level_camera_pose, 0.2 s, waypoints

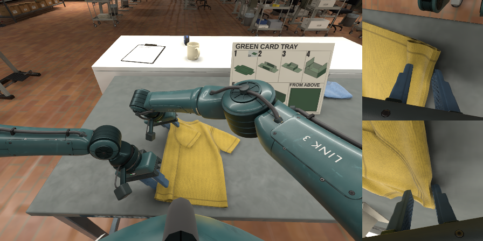R -35 464 462, 38 84 38, -92 37 10, 30. L -64 465 219, 50 87 -5, -86 50 9, 30. Base. Head 0 43. Camera 492, 0 69 73, 100 0 0
R491616366538584538408537510030 L484616305550587495414550509030 B500500500 E500500

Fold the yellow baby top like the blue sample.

R490612364538584538408538510030 L482613305
